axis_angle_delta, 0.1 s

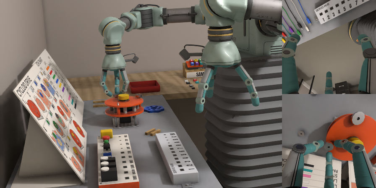R 551 -126 108, 0 0 -100, 30 95 0, 30, tips 0 -23 147, 20 11 146, -20 12 146. L 378 509 209, 0 0 -100, 0 -100 0, 142, tips 0 82 147, 71 -41 147, -71 -41 147. Base. Camera 780 1525 494, -19 -95 -23, -98 21 -6

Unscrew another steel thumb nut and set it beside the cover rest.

right position: -0.1 -0.1 -0.2; rotation: -0.01 0.08 1.00 0.1; gripper: 2.2; thumb: 0.0 0.4 0.0; index: -0.4 -0.2 0.0; middle: 0.3 -0.2 0.0
left position: 0.0 0.0 0.0; rotation: 0.54 0.83 -0.12 0.1
base: 0.0 0.0 0.0
